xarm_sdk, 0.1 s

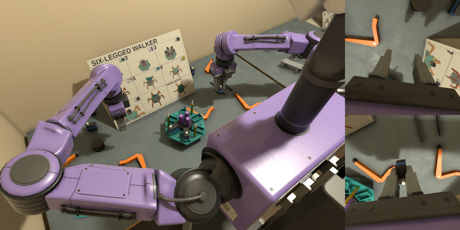R 423 -183 111, 1 -1 -100, -21 -98 1, 19. L 467 257 131, -1 -1 -100, 98 -19 -1, 46. Base. Camera -47 360 745, 54 -35 -77, -56 -83 -2
right.set_servo_cartesian([422.5, -183.1, 111.2, 179.4, -0.6, -12.2])
right.set_gripper_position(170)
left.set_servo_cartesian([466.6, 256.7, 131.0, -179.5, 0.4, 79.2])
left.set_gripper_position(414)
base.move(0.0, 0.0, 0.0)

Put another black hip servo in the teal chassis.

right.set_servo_cartesian([383.7, -110.1, 119.1, 180.0, -0.2, 4.8])
right.set_gripper_position(79)
left.set_servo_cartesian([530.1, 306.5, 106.9, -179.5, 0.0, 74.7])
base.move(-0.1, 0.0, 0.0)
